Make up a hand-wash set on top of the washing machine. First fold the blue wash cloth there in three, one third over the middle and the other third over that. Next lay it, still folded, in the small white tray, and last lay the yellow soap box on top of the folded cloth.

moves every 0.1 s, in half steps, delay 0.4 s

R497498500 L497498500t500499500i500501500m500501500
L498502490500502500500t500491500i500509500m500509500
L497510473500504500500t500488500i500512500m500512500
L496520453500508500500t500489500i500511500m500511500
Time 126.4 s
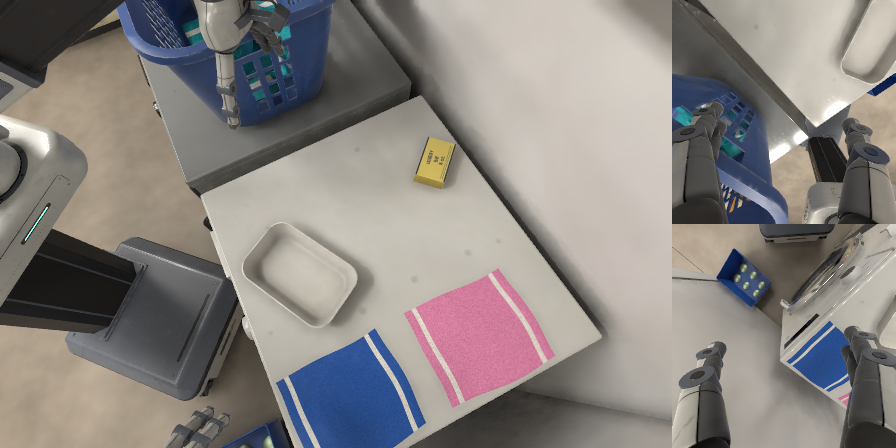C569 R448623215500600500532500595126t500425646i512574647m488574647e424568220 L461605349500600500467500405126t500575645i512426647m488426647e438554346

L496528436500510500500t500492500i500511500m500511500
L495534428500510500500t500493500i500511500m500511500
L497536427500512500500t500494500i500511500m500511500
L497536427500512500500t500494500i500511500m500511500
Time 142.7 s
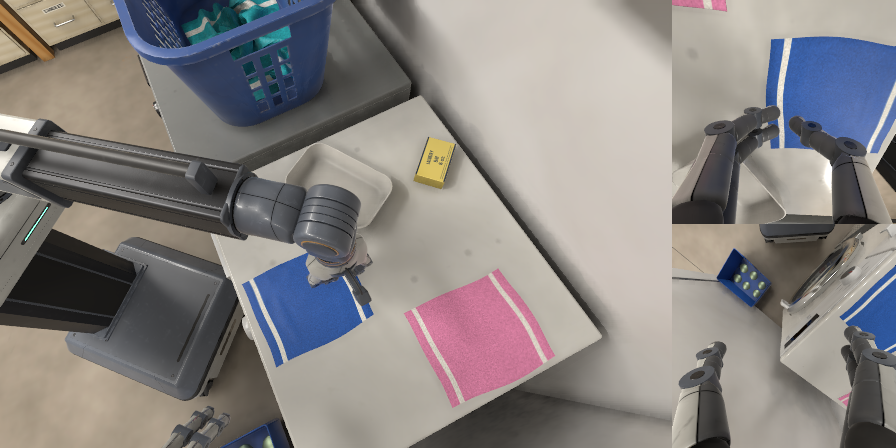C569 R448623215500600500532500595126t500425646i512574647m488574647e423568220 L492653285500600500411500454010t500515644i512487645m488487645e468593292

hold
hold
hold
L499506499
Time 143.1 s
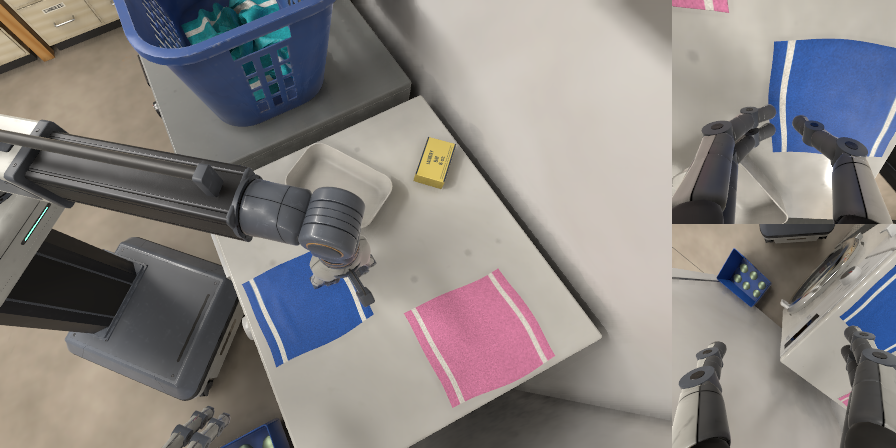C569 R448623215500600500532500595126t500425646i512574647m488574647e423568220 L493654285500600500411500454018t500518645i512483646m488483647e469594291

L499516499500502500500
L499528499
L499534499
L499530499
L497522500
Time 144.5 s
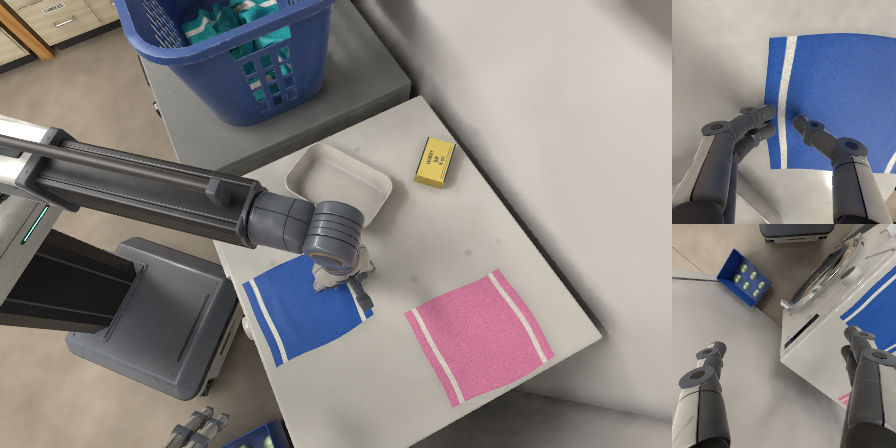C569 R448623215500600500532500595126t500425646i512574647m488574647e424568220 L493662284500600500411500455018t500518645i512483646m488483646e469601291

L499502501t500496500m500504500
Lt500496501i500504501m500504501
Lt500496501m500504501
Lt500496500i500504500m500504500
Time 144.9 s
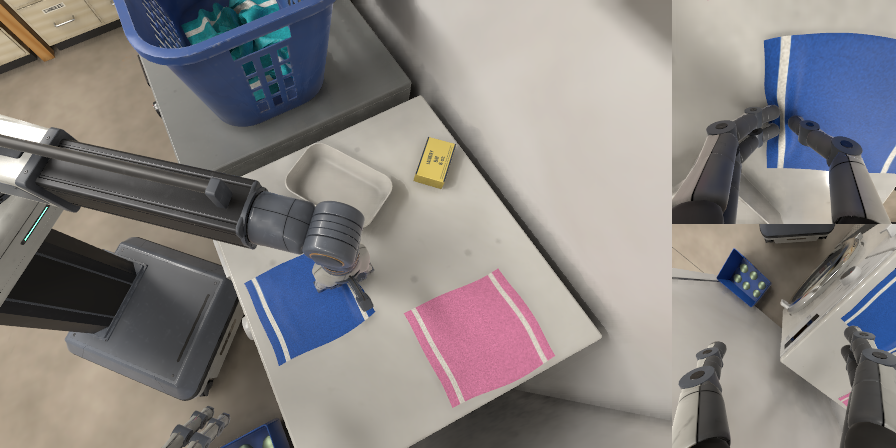C569 R448623215500600500532500595126t500425646i512574647m488574647e424568220 L493662284500600500411500455008t500513645i512488646m488488646e469601291

Lt500495500i500505500m500505500
Lt500495500i500505500m500505500
Lt500500499i500505500m500505500
Lt500500499i500507499m500502499
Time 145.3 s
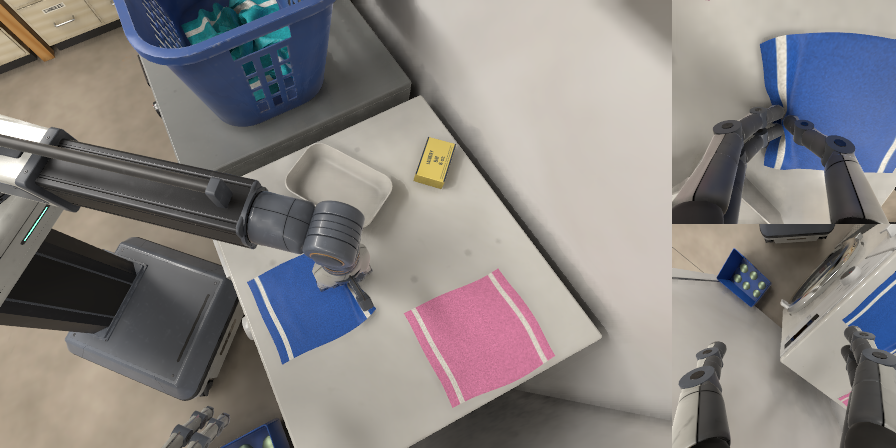C569 R448623215500600500532500595126t500425646i512574647m488574647e424568220 L493662284500600500411500455000t500508646i512492647m488493647e469601291

L497504500t500494498i500504498m500505498
Lt500489496i500505497m500506497
Lt500487495i500507496m500507496
hold
L499502501m500508497
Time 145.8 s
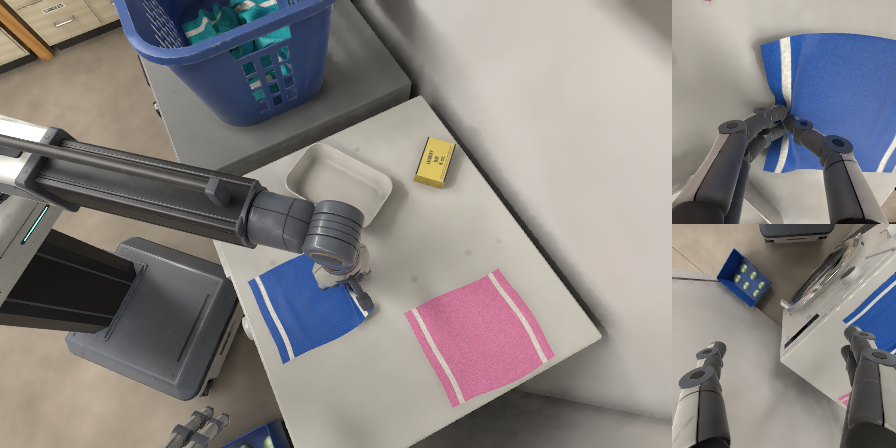C569 R448623215500600500532500595126t500425646i512574647m488574647e424568220 L494662284501600500411500455000t500508646i512496647m488495647e469601291

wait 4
L497488500
L493478499
L486464495
L477458490
L467462486
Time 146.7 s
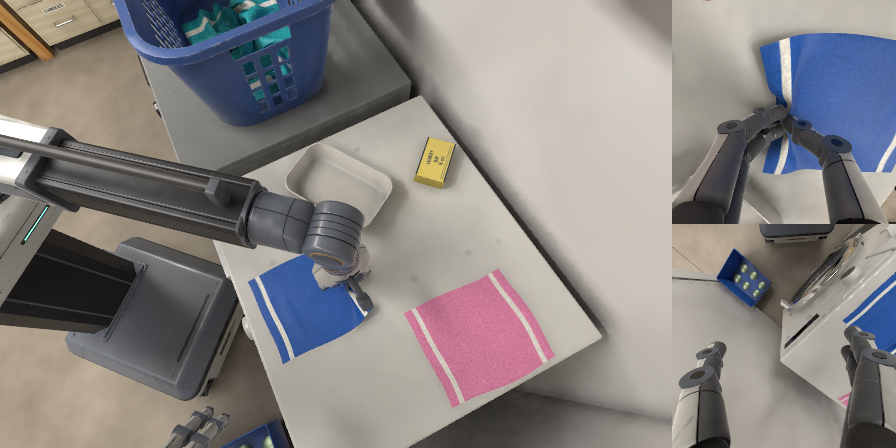C569 R448623215500600500532500595126t500425646i512574647m488574647e424568220 L493662284500600500411500455000t500506646i512494647m488494647e469601291

L460476482
L455494481
L457506479
L464510483
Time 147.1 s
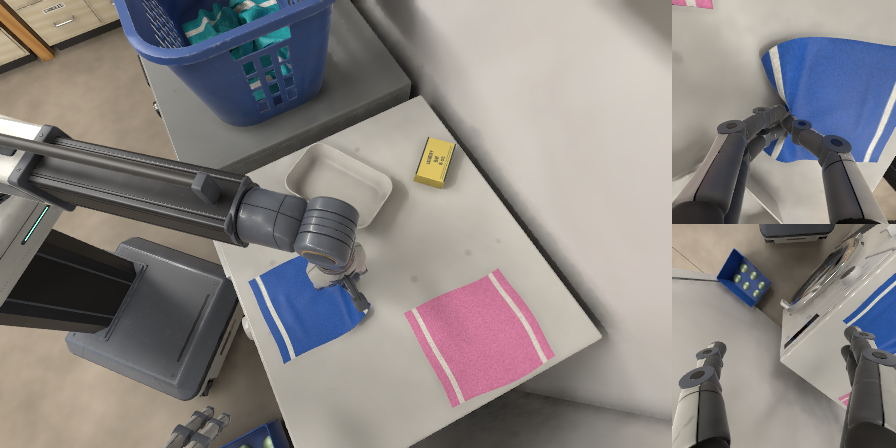C569 R448623215500600500532500595126t500425646i512574647m488574647e424568220 L491656283500600500411500455000t500506646i512494647m488494647e466596290

L474508490i500508497
L486504495
hold
hold
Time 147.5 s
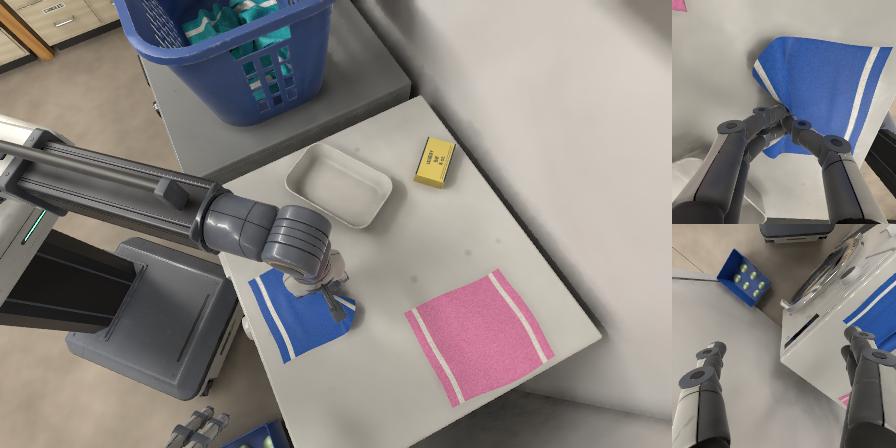C569 R448623215500600500532500595126t500425646i512574647m488574647e424568220 L483654279500600500411500455000t500506646i512494647m488494647e458595287

hold
hold
hold
hold
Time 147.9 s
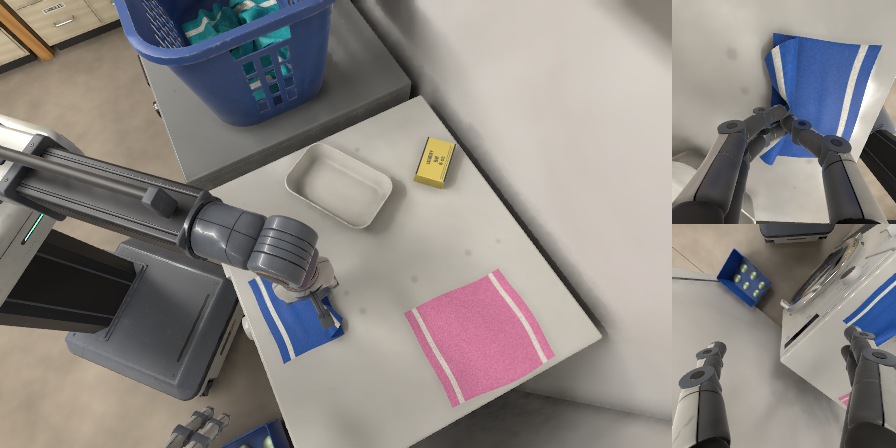C569 R448623215500600500532500595126t500425646i512574647m488574647e424568220 L480656278500600500411500455000t500506646i512494647m488494647e455596286

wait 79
Lt500490496
Lt500495497i500503498m500503498
Lt500505499i500494499m500495499
Lt500512499i500489499m500489499
Lt500513500i500488500m500488500
Lt500509500
Li500496500m500496500
Li500499500m500499500
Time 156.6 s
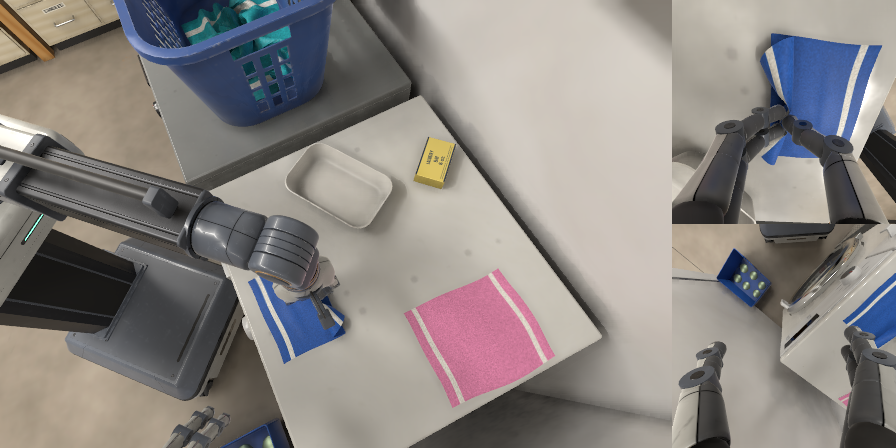C569 R448623215500600500532500595126t500425646i512574647m488574647e424568220 L480656278500600500411500455000t500508645i512492646m488493646e455596286

hold
hold
L497496500
L496494499
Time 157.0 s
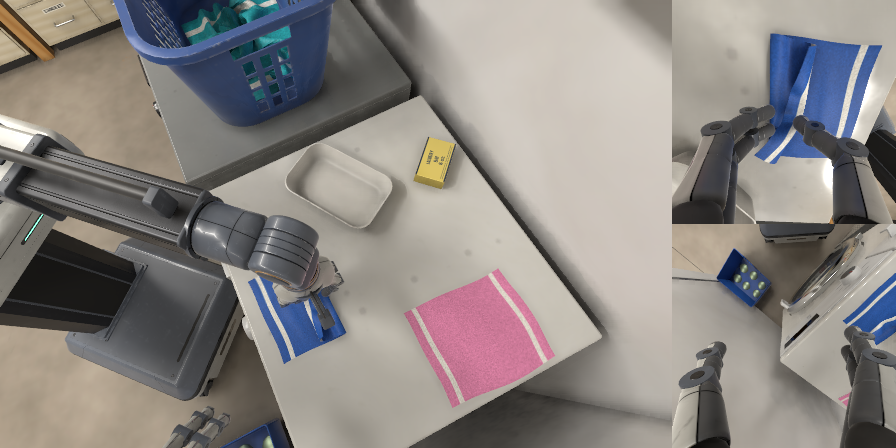C569 R448623215500600500532500595126t500425646i512574647m488574647e424568220 L480656278500600500411500455020t500519645i512482646m488482647e455596286

L494490497
L491486498
L491480498
L491478498
